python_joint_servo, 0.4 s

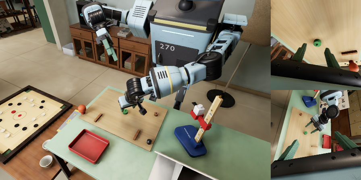R joints -21 97 55 131 114 -47 -79, 428 -243 305, 37 65 -66, 73 24 64, 110. L joints 111 -6 -109 54 121 -66 103, 505 -114 70, -26 -29 -92, 78 -63 -2, 56. Torso joints 417. Base. Camera 986 136 638, -71 -31 -63, -44 90 4
right.servo_j([-0.359, 1.686, 0.956, 2.285, 1.986, -0.813, -1.372])
right.gripper.move(0.110)
left.servo_j([1.934, -0.112, -1.905, 0.943, 2.110, -1.156, 1.795])
left.gripper.move(0.056)
torso.move(0.417)
base.move(0.000, 0.000, 0.000)

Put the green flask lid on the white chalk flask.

right.servo_j([-0.360, 1.685, 0.956, 2.285, 1.988, -0.813, -1.376])
left.servo_j([1.924, -0.121, -1.903, 0.928, 2.102, -1.144, 1.795])
